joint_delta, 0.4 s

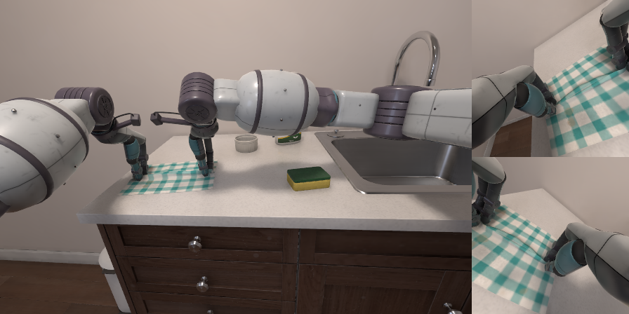R joints 112 39 -75 98 44 -99 87, 847 -183 931, 1 0 -100, 82 -58 1, 0, tips 21 47 154, 31 63 155, 6 62 153. L joints 108 17 -62 65 63 -67 6, 968 -25 932, 1 0 -100, -81 59 -1, 0, tips 21 -47 155, 30 -66 156, 5 -62 155. Torso joints 351. Camera 306 100 1210, 74 -55 -38, -62 -78 -7

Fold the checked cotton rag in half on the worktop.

R526497502499517483494501t502522492i498485494m500497498 L522502498507511484509500t502475491i499515494m501508496 T498
